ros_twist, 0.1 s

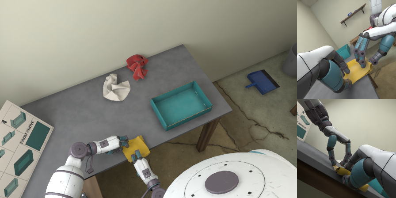R 511 37 752, 76 -7 -65, 64 -7 76, 1, tips 22 48 152, 30 69 154, 6 71 154. L 593 67 769, -3 -47 -88, 5 88 -47, 17, tips 22 -40 153, 30 -77 155, 6 -77 154. Base. Camera 112 144 2007, 46 -24 -85, -51 -86 -4

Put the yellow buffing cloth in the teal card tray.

right_twist: {linear: {x: 0.014, y: -0.001, z: 0.018}, angular: {x: 0.00, y: 0.00, z: 0.00}}
right_gripper: {position: 0.000}
right_thumb: {thumb_x: -0.001, thumb_y: -0.038, thumb_z: 0.009}
right_index: {index_x: 0.003, index_y: 0.038, index_z: 0.008}
right_middle: {middle_x: -0.001, middle_y: 0.011, middle_z: 0.011}
left_twist: {linear: {x: 0.000, y: 0.000, z: 0.000}, angular: {x: 0.00, y: 0.00, z: 0.00}}
left_gripper: {position: 0.017}
left_thumb: {thumb_x: 0.000, thumb_y: 0.000, thumb_z: 0.000}
left_index: {index_x: 0.000, index_y: 0.000, index_z: 0.000}
left_middle: {middle_x: 0.000, middle_y: 0.000, middle_z: 0.000}
cmd_vel: {linear: {x: 0.000, y: 0.000}, angular: {z: 0.00}}
